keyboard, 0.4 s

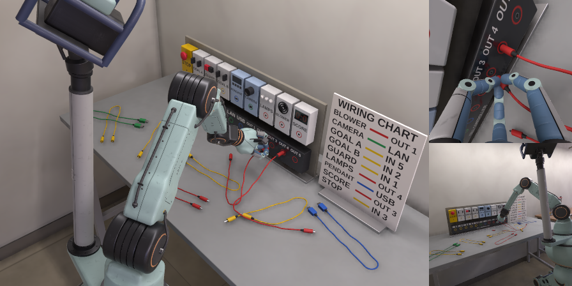R 172 964 1291, 66 61 43, -52 79 -33, 5, tips 0 -8 143, 11 3 144, -11 3 144. Base. Camera 1044, 0 59 81, 100 1 0

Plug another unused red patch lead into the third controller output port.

> d5 r2 w4 i1 q2 l1 x5 thumb 0 -2 0 index 2 1 1 middle -3 1 1
